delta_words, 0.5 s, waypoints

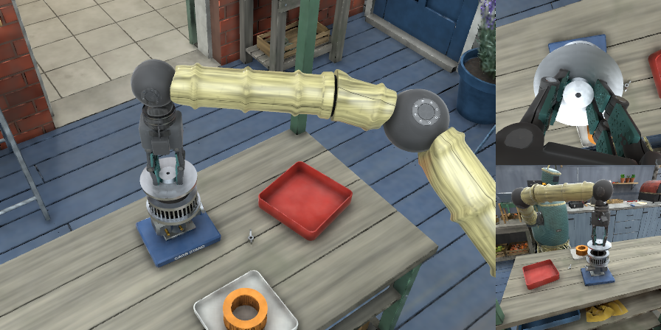R -170 797 773, 0 100 0, 100 1 6, 37. Base. Camera 1808, 0 71 70, 100 0 0

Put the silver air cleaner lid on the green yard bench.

R left 27 up 6 near 107 tipaway 0 close 36 B500500500
